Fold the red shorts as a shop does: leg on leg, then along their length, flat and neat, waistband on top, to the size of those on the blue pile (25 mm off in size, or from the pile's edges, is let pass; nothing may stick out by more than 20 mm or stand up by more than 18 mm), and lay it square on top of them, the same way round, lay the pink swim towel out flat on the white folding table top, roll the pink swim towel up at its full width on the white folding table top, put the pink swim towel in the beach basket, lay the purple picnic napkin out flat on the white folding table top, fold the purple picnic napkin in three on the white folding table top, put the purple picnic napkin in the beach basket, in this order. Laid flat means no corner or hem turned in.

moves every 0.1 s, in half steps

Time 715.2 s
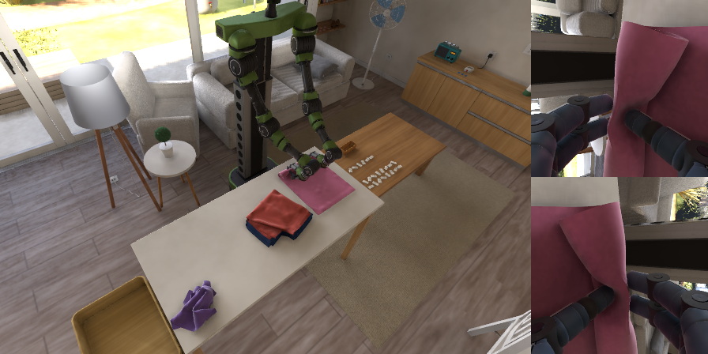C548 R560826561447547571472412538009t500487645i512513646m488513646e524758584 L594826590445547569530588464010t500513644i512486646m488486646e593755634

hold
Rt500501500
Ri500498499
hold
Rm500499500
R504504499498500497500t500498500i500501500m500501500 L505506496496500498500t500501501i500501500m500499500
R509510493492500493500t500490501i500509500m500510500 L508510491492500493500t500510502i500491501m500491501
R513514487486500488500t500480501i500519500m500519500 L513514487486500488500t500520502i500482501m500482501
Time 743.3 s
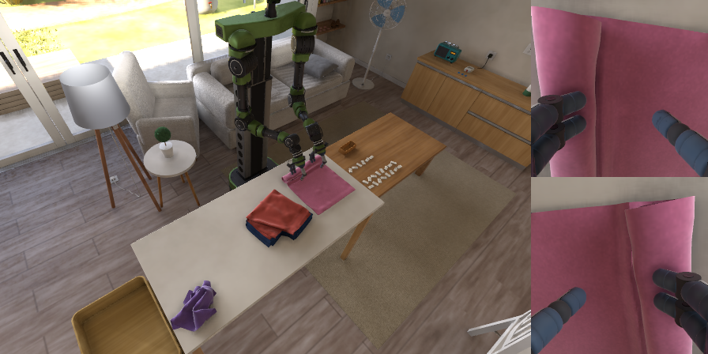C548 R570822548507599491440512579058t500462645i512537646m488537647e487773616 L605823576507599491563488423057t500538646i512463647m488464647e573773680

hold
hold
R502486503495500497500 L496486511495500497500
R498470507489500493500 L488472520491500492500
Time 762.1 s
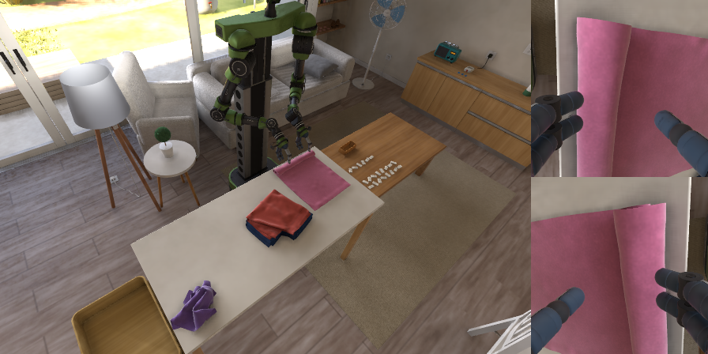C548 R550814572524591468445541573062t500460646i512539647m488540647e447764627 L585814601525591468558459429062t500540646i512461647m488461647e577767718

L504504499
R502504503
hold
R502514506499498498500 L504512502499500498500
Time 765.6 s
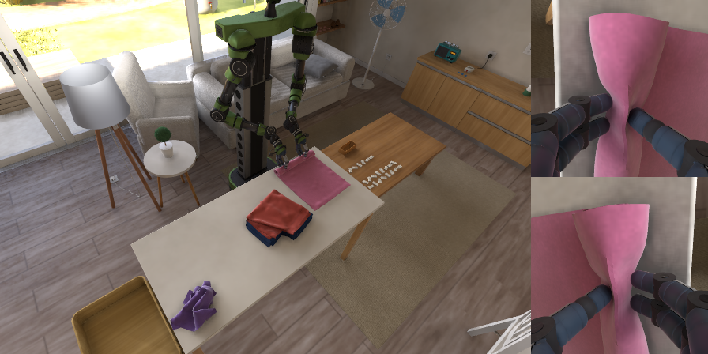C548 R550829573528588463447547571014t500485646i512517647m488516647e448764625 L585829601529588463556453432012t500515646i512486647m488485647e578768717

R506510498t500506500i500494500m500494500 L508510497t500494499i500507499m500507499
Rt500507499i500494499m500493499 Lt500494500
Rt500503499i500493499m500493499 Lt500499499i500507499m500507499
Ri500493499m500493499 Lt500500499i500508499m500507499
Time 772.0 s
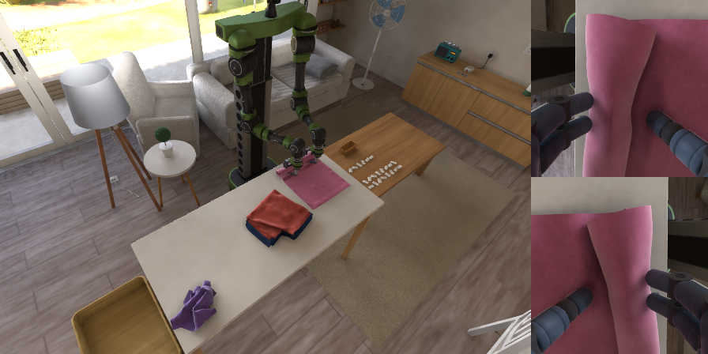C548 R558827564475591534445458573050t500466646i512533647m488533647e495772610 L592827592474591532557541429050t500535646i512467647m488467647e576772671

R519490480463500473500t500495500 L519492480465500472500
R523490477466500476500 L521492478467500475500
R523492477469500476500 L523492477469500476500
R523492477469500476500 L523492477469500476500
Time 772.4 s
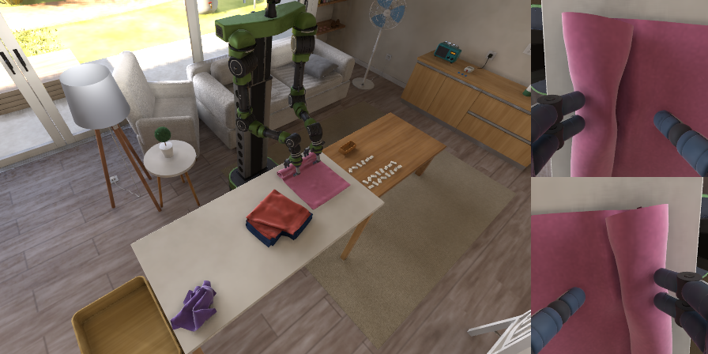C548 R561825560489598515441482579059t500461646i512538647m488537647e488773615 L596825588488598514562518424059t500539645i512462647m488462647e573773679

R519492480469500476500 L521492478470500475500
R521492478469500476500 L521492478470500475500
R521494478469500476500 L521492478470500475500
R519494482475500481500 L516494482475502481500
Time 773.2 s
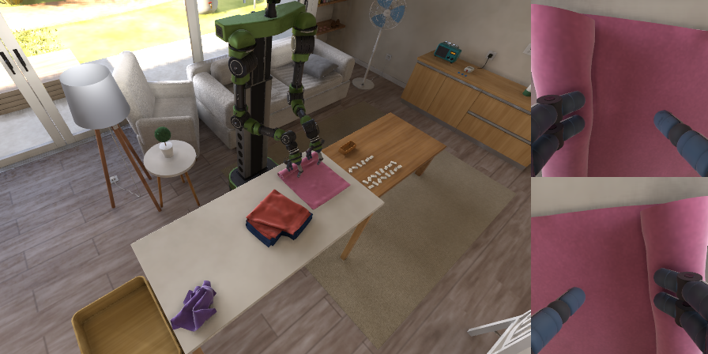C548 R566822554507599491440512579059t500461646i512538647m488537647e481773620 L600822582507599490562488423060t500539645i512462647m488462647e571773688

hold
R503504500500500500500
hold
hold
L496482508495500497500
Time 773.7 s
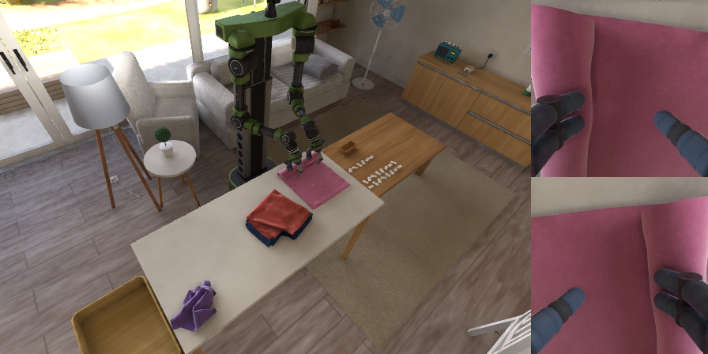C548 R565822554507599491440512579059t500461646i512538647m488537647e481773620 L600823582508599490562487423060t500539645i512462647m488462647e571773688

L491464517488500491500
L481464528483500488500
L474478535483500488500
L471494541484500487500
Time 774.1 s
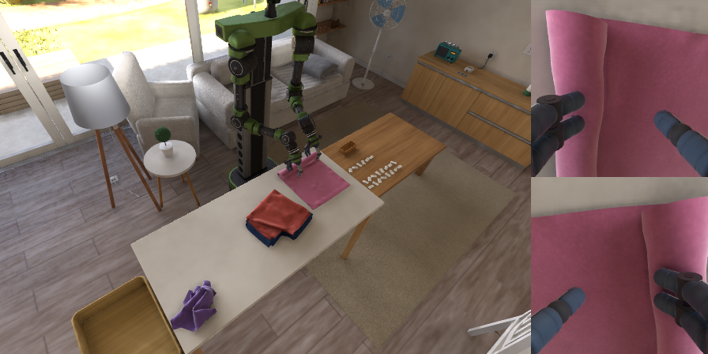C548 R565822554508599491440512579059t500461646i512538647m488537647e480773620 L597817587514597482561477424060t500539645i512462647m488462647e570772696

L469504542484500487500
L469526542480500485500
L471548541475500481500
L482564529474500480500
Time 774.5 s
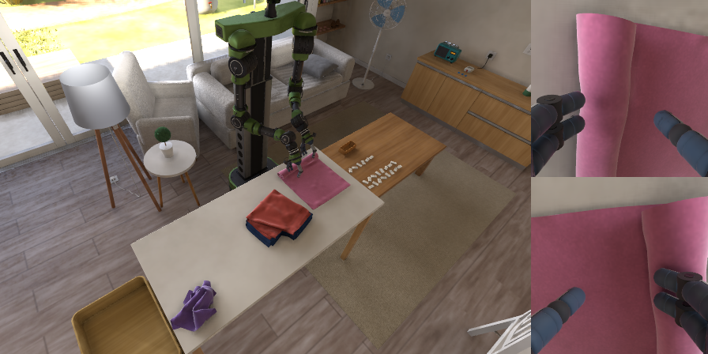C548 R565822554508599491440512579059t500461646i512538647m488537647e481773620 L591821593523593471559463428060t500539645i512462647m488462647e572770708

L493568513478500482500
L501552502486502488500
hold
L503514498496500498500
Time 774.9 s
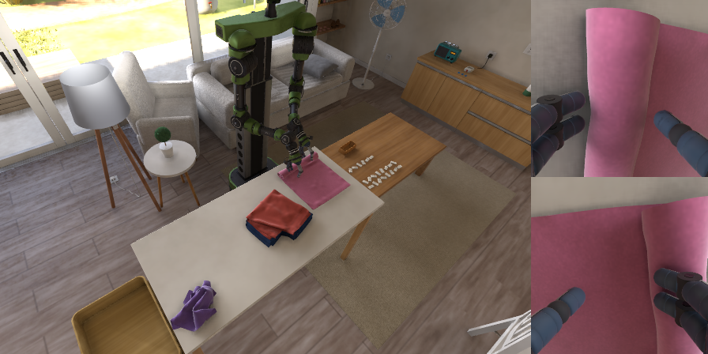C548 R566822554507599491440512579059t500461646i512538647m488537647e481773620 L591828594529589464556454431060t500539645i512462647m488462647e574769712

hold
hold
hold
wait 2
R499482506493500495500
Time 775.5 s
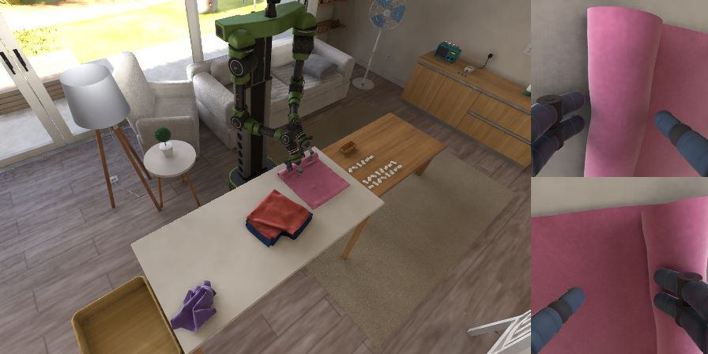C548 R565822554507599491440512579059t500461646i512538647m488537647e481773620 L591828594530588463556453432060t500539645i512462647m488462647e574769712

R494466512487500490500
R484464525483500488500
R476480534483500488500
R469494542483500488500
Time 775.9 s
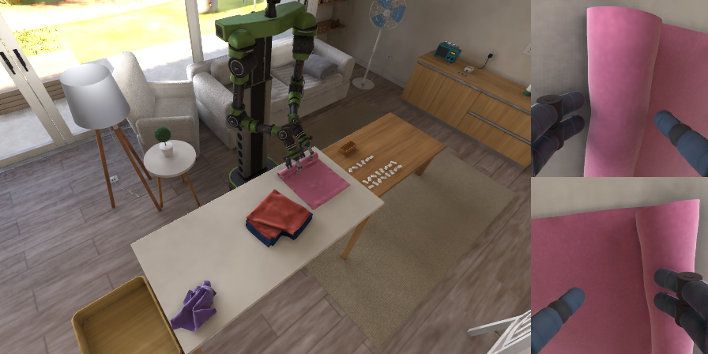C548 R563817557513598483441521578059t500461646i512538647m488537647e474772624 L591828594530588463556453432060t500539645i512462647m488462647e574769712

R469504545483500488500
R468524546480500485500
R469544542475500481500
R480564529475500481500
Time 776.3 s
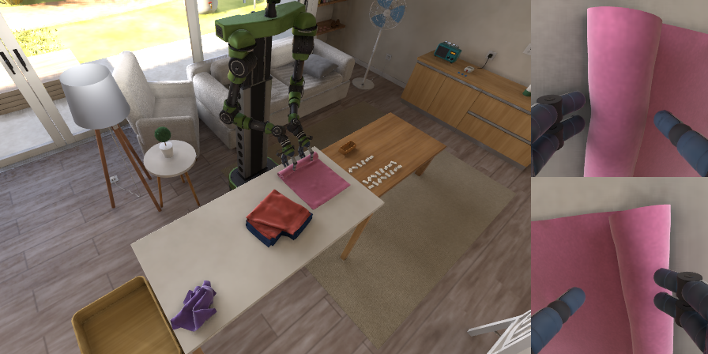C548 R558818563520595474444533576059t500461646i512538647m488537647e460769628 L591828594530588463556453432060t500539645i512462647m488462647e574769712

R492570516476498483500
R502554506486498488500
R505534503
hold
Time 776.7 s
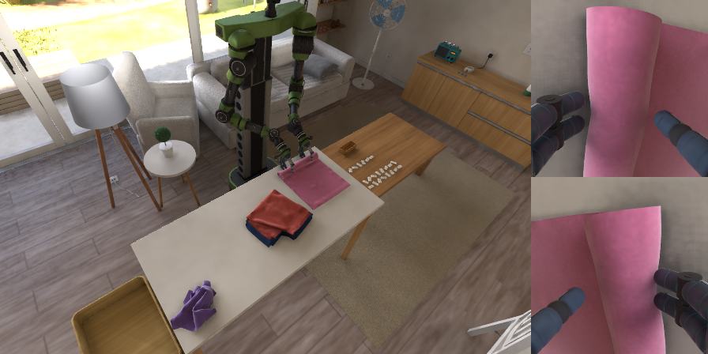C548 R557827565528589463447547571059t500461646i512538647m488538647e456767627 L591828594530588463556453432060t500539645i512462647m488462647e574769712

hold
hold
hold
hold
hold
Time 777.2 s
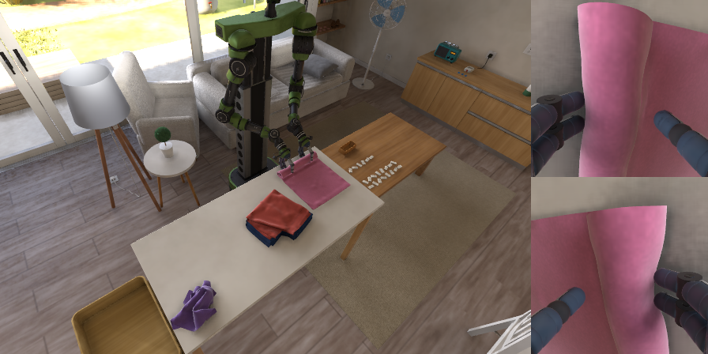C548 R557828565528588463447547571059t500461646i512538647m488538647e456767627 L591828594530588463556453432060t500539645i512462647m488462647e574769712

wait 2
Rt500502500i500498500m500498500 Lt500498500i500502500m500502500
Rt500505500i500495500m500495500 Lt500495500i500505500m500505500
hold
Rt500505500i500495500m500495500 Lt500495500i500505500m500505500
Rt500505500i500495500m500495500 Lt500495500i500505500m500505500
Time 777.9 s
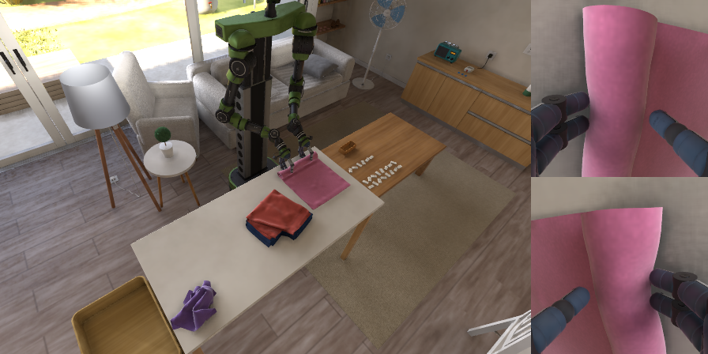C548 R557828565528588463447547571051t500466646i512534647m488533647e456767627 L591828594530588463556453432051t500534646i512467647m488467647e574769712

Rt500505500i500495500m500495500 Lt500495500i500505500m500505500
Rt500505500i500494500m500495500 Lt500495500i500506500m500505500
Rt500505500i500494500m500495500 Lt500495500i500506500m500505500
Rt500505500i500494500m500494500 Lt500495500i500506500m500506500
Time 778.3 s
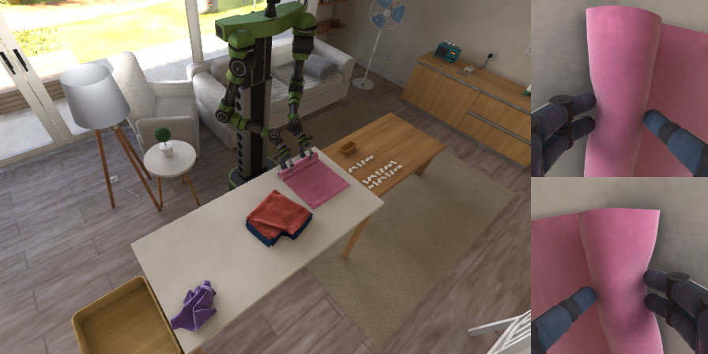C548 R557828565528588463447547571039t500471646i512528647m488528647e456767627 L591828594530588463556453432039t500529646i512473647m488472647e574769712

Rt500505500i500494500m500494500 L504504499t500495500i500506500m500506500
R503506500t500505500i500494500m500494500 Lt500495500i500506500m500506500
R503508500t500505500i500494500m500494500 L506506498t500495500i500506500m500506500
Rt500505500i500494500m500494500 L506508498t500495500i500506500m500506500
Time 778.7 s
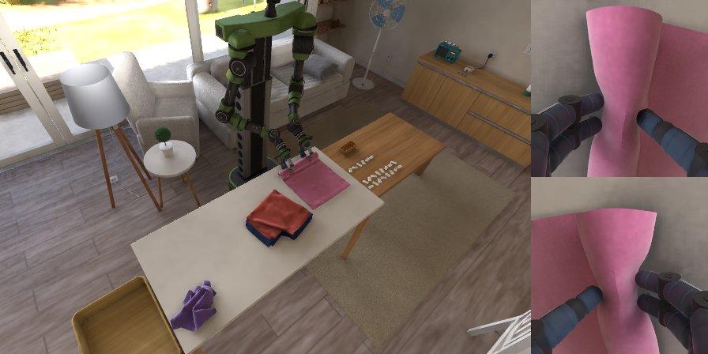C548 R557828565528588463447547571027t500477646i512521647m488522647e456767627 L591828594530588463556453432027t500523646i512479647m488478647e574769712

R504510502t500505500i500494500m500494500 L506510498t500495500i500506500m500506500
R506510501t500505500i500494500m500494500 L506510498t500495500i500506500m500506500
R506510501t500506500i500494500m500494500 Lt500495500i500506500m500506500
R504510499t500506499i500493499m500494499 L506508498t500494500i500507499m500507499
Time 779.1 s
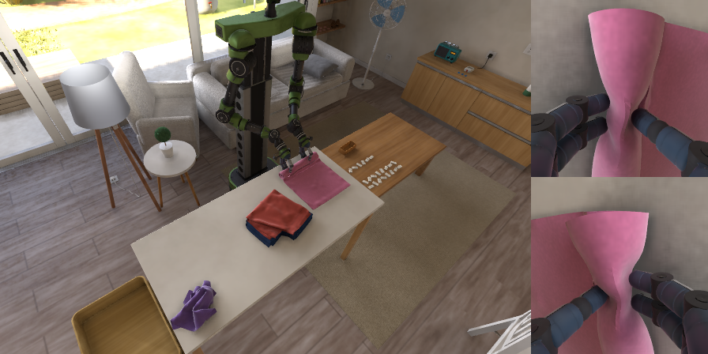C548 R557829565529588463447547571018t500481646i512516648m488516647e456767627 L591829594530588463556453432017t500519646i512484648m488484647e574769711

Rt500506499i500493499m500493499 Lt500494500i500508499m500507499
Rt500502499i500492499m500493499 Lt500496499i500508499m500507499
R504506502m500493499 Lt500499499m500507499
Ri500492499m500493499 Li500508499m500507499
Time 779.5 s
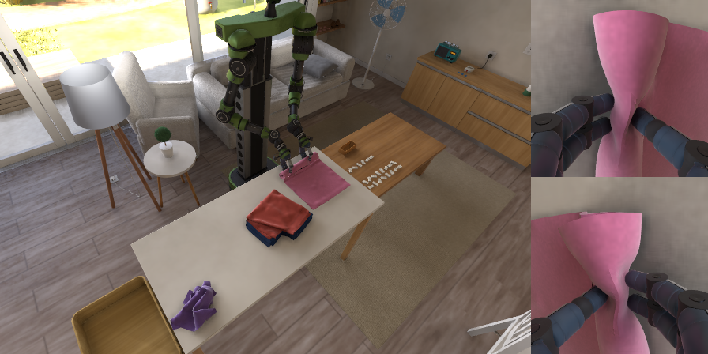C548 R557829564529588463447547571015t500481646i512513648m488513648e456768627 L591829593530588463556453432014t500518647i512488648m488487648e574770711

Rt500503499i500491498m500492499 Li500503499m500508499
Rt500503499 Lm500508499
Rt500503499i500496498m500492499 Lm500508499
Rt500503499m500491499 Lm500506499
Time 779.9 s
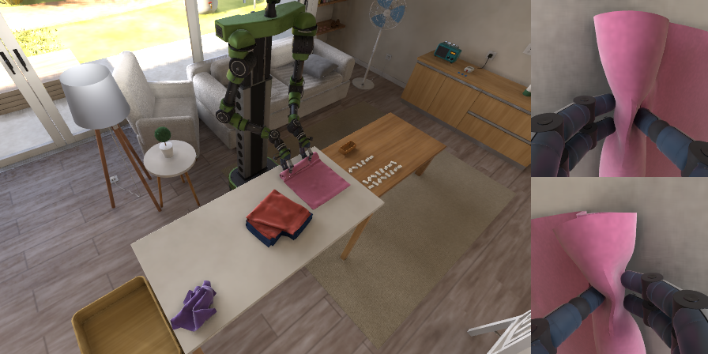C548 R557829565529588463447547571014t500479647i512510648m488510648e456768627 L591829593530588463556453432013t500520647i512488648m488491648e574770711

Lt500493497i500507497m500506497
Rt500507498i500494498m500495497 Lt500490497i500509497m500507496
Rt500510497i500492497m500493496 Li500508497
hold
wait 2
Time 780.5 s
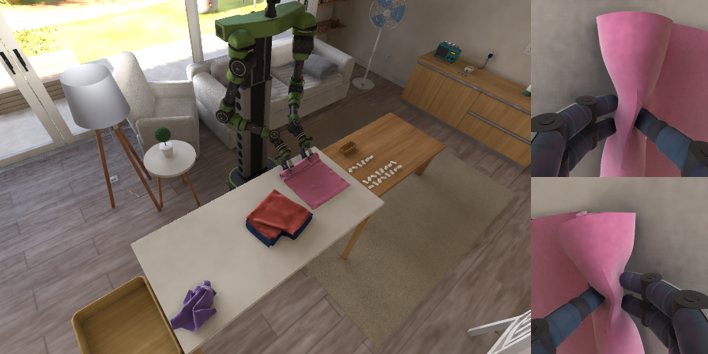C548 R557829564529588463447547571012t500479646i512509647m488508648e456768627 L591830593530588463556453432011t500519646i512491647m488492648e574770711

R503504500513500510500 L506502498513500510500
R503500500525502519500 L509500495523500520500
R506496498534500527500 L509496493534500530500
R509496498538500529500 L509496493538500531500
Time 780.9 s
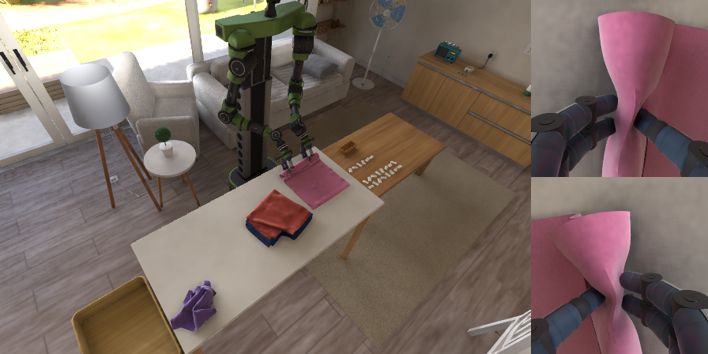C548 R557829564520595474444533576012t500479646i512509647m488508648e460769627 L592829593520595474560467427011t500519646i512490647m488491648e572770708

R509496498540498532500 L508496494540502532500
R509496498542498531500 L507496492540502532500
R509496498542498531500 L507496492539502533500
R510498497542498531500 L508498494539502533500
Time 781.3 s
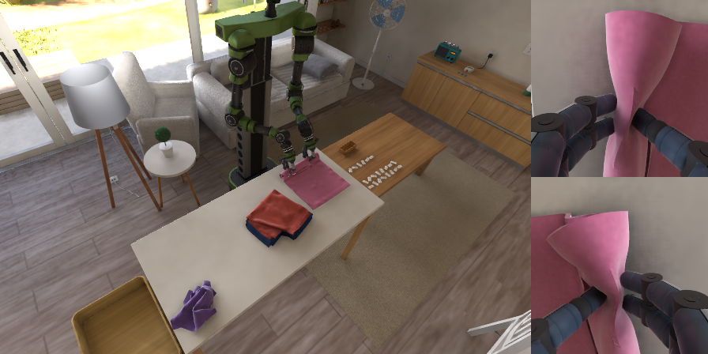C548 R557828564504600496440505580011t500480646i512509648m488508648e471771625 L592828593503600496563494423010t500518646i512490648m488491648e570772697

R509498495540498532500 L508498494539502533500t500493498
R509498495540498532500 L508498494540500532500
R508498494540500532500 L509500493540500532500
R508500494540500532500 L508500494540500532500
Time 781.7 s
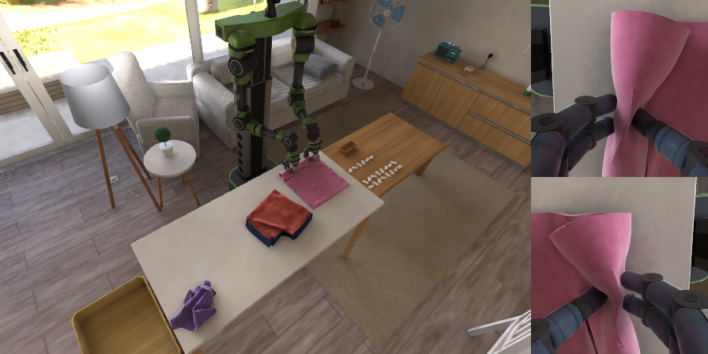C548 R558827564487597518441478578011t500481645i512509648m488508648e484773618 L592828592486597517562522424010t500518645i512490648m488491648e572773683

R508500494540500532500 L508500494539500533500
R508500494542500531500 L508500494539500533500
R508500494542500531500 L508500494539500533500
R508502494540500532500 L508502494540500532500
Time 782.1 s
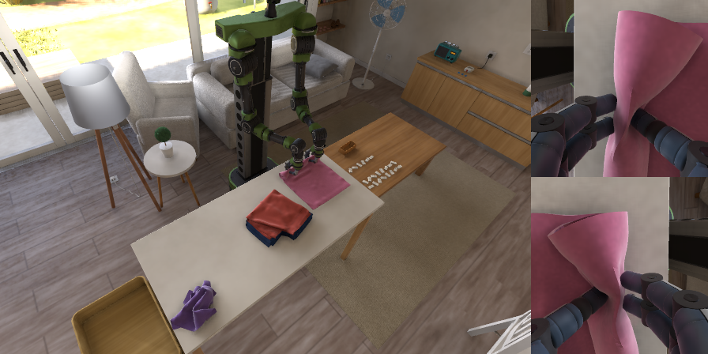C548 R558827563471587539447451570010t500481645i512509648m488508648e497772608 L593827592469587537555549432010t500517645i512490648m488491648e577771669

R508502494539500530500 L508502494540500532500
R506502495539500530500 L508502494540500532500
R506502495539500530500 L509502495538500531500
R506502495540500532500 L508502497538500531500
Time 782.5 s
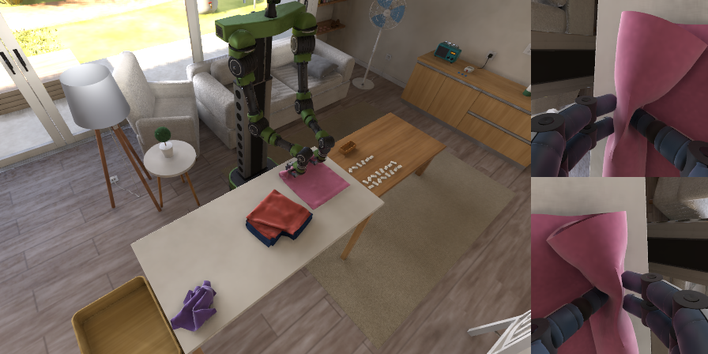C548 R558826563458570557458429556010t500482645i512509648m488508648e509768598 L593827591455570555544571445010t500517645i512490648m488491648e583767654

R506504495540500532500 L506502495538500531500
R505504496538500529500 L506502498536500530500
R505502496526500520500 L506502498527500522500
R503502498514500512500
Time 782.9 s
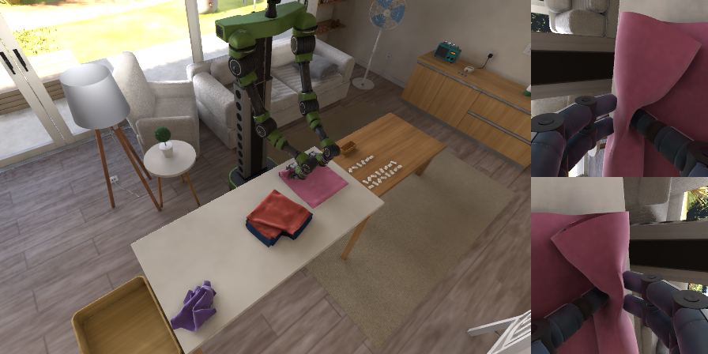C548 R559826563449551569469414541010t500482645i512509648m488508648e520762588 L593826591446551567533586460010t500517645i512490648m488491648e590759640

hold
L501502502
hold
R503502500
hold
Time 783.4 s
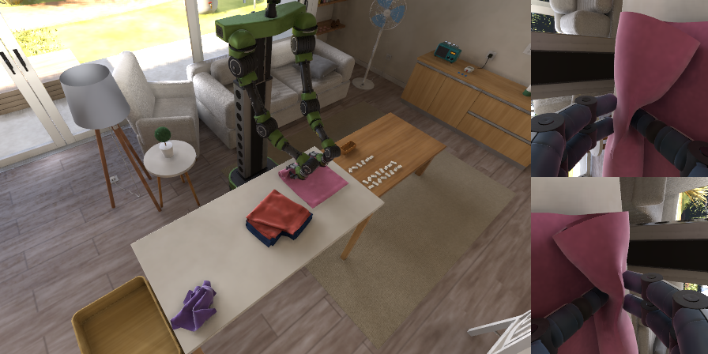C548 R559826563448550569470413540010t500482645i512509648m488508648e522761587 L593826591446550567532586461010t500517645i512490648m488491648e591758639

hold
L500502500
hold
hold
L501502502
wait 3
R506508498493500495500t500504498i500495497m500495497 L505508496495500497500t500495498i500505497m500506497
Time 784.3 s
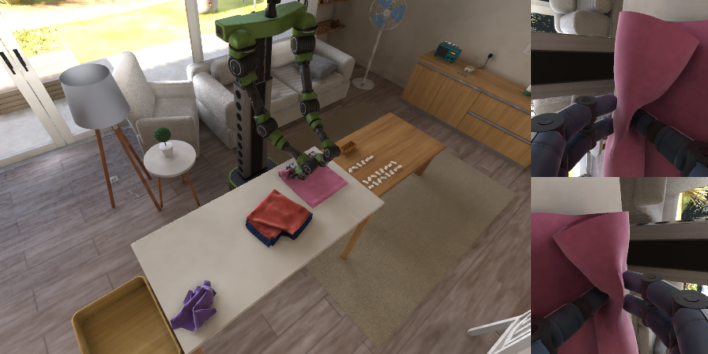C548 R559826563448550569470413540010t500482645i512509648m488508648e522761587 L593826591446550567532586461010t500517645i512490648m488491648e590758639

R509512493488500491500t500499500i500503499m500504499 L508512494488500491500t500501500i500497499m500497499
R511514491484500487500t500494500i500512499m500513499 L511516491483500488500t500507500i500488499m500488499
R510514490480500485500t500493501i500515499m500516499 L511514491480500485500t500509500i500486499m500485498
R510508490474500480500t500493500i500514499m500514498 L509508493474500480500t500508500i500487499m500486498
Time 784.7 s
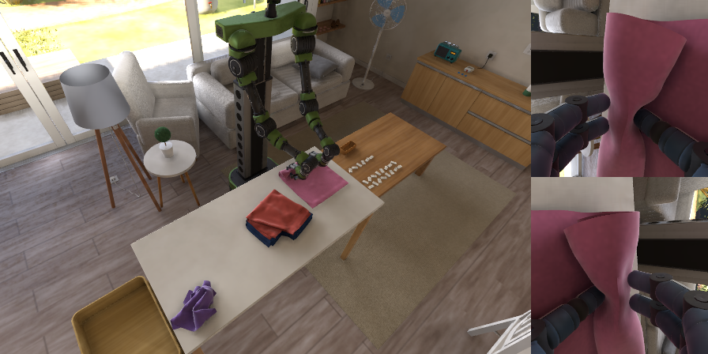C548 R560828561451558565465419546024t500477645i512518647m488518647e519762589 L594828590449558563537581455024t500523645i512481647m488482647e589760642

R508502494466500476500i500508499m500508499 L507500492466500473500i500493500m500492499
R506494495461500470500t500498500i500503500m500503500 L505494496462500469500t500501500i500498500m500497500
R504492499461500470500 L503492498462500469500
R504494499473500478500 L504494499473500478500t500498499i500502499m500501500
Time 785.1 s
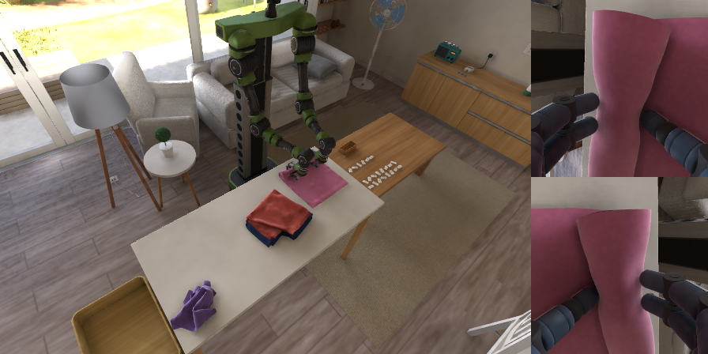C548 R561827560462577552454436561035t500473645i512526646m488526647e510768598 L595827588460577550548564440035t500527645i512474647m488474646e583767654

R503498500484500490500t500504499i500497499m500497499 Lt500494499i500504499m500503500
Rt500506498i500496499m500496499
Lm500503500
Rt500503500 L503504500500500500500i500502500
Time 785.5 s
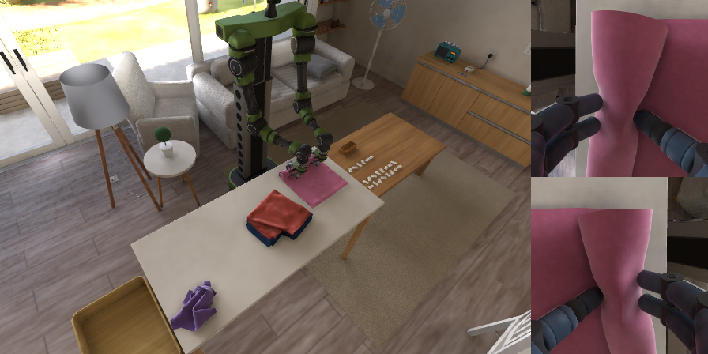C548 R561827560465582546451443565028t500478644i512523646m488523646e507769601 L595827588464582544552557436027t500521644i512477646m488477646e582768658

Lm500502500
Rt500499501 Lm500501500
R506502495493500495500t500498501i500502501m500501501 L505502496493500495500t500502500i500499500m500499500
R513500490480500485500t500492501i500507501m500507501 L510500490480500485500t500508501i500493501m500493501
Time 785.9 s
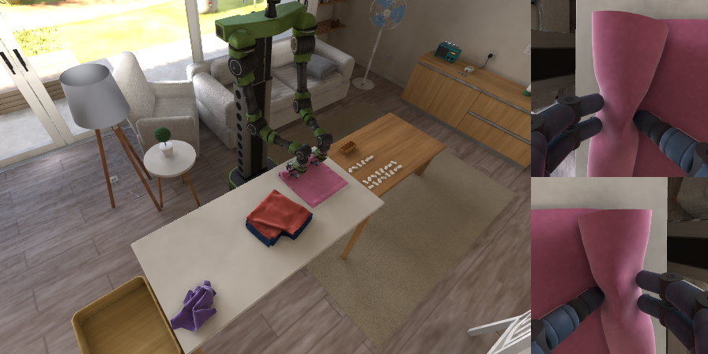C548 R561827560466582545450443566027t500478645i512522646m488523646e506769601 L595827588464582544552557436026t500521644i512478646m488478646e581768658

R516496485469500476500t500485501i500513501m500513501 L513496484470500475500t500515501i500486501m500486501
R518494484461500470500t500484500i500514500m500514500 L516494482462500469500t500516501i500485501m500486500
R518492484461500470500t500489500 L518494484461500470500i500489500
R516492482463500473500 L519494482463500473500
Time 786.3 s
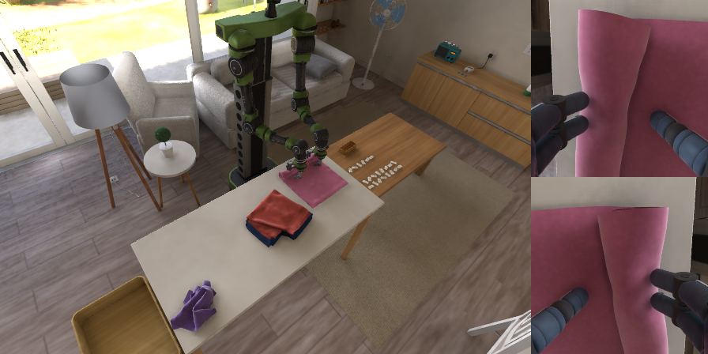C548 R564826557479593529444464574056t500463645i512536646m488536647e499771607 L598826585478593528559536428055t500537646i512464647m488464647e578771667

R518492481467500475500i500502500 L519492482467500475500
R518492481469500476500 L518492481470500475500m500499500
R518492481469500476500 L517490479470500475500
R518490481469500476500 L518490481470500475500
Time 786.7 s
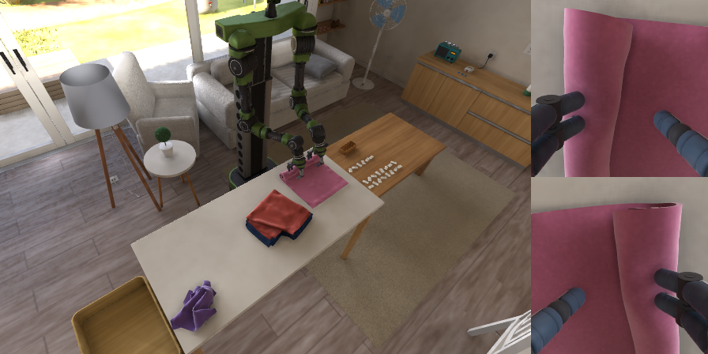C548 R566824553492599511440486579059t500461646i512538646m488538647e493773612 L600824582491599511563514423059t500539646i512462647m488463646e575772674

R516492482469500476500 L516492482469500476500
R516492482469500476500 L518492484469500476500
R514494486474500480500 L514496486474502480500
R511498491 L511498491
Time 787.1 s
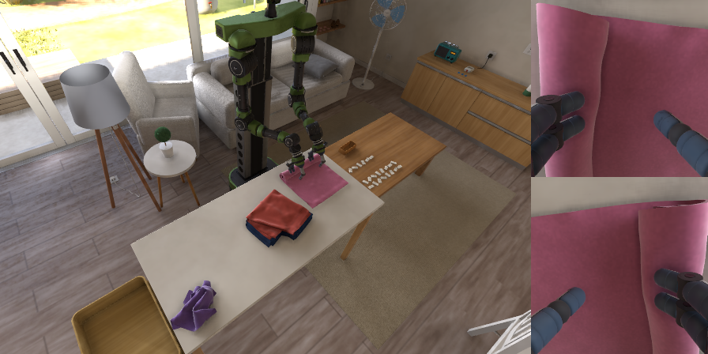C548 R569822550505600494440508580060t500461646i512538646m488538647e486773616 L603823579505600494563492423060t500539646i512462647m488462646e573773681

L508500494492500493500
hold
hold
L503504500
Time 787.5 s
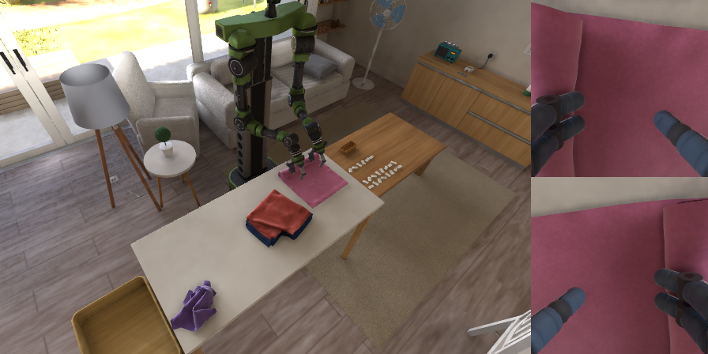C548 R569822549508599491440512579060t500461646i512538646m488538647e485773617 L604822578508599490563488423060t500539646i512462647m488462646e573773682

hold
hold
hold
hold
